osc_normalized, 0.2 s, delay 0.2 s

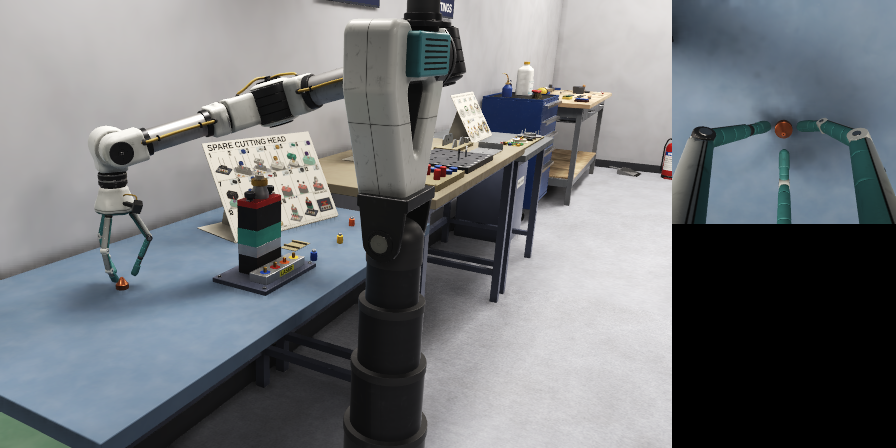R 645 57 39, 0 0 -100, 61 80 0, 41, tips 0 -27 199, 23 13 200, -23 14 200. Base. Camera -382 926 548, 46 -84 -29, -87 -49 3

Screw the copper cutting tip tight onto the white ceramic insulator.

[0.000, 0.003, -0.033, 0.000, 0.000, 0.000, 0.52, 0.000, 0.000, 0.000, 0.000, 0.000, 0.000, 0.000, 0.000, 0.000, 0.000, 0.000, 0.000]
